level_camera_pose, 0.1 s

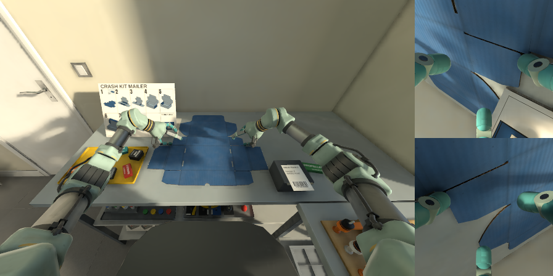R 184 519 575, -41 82 40, -60 -57 56, 74, tips 0 -45 146, 39 22 146, -39 22 146. L -179 515 572, 59 74 32, -65 67 -36, 74, tips 0 45 146, 39 -22 146, -39 -22 146. Base. Head 0 42. Camera 1408, 0 67 74, 100 0 0
R546630394459582540440443556074t500500500i500500500m500500500 L455629393559574532435567464074t500500500i500500500m500500500 B500500500 E500500

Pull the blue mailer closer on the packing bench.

R545630391459582541442442557077t500496501 L455629392560574530434567467077t500503501
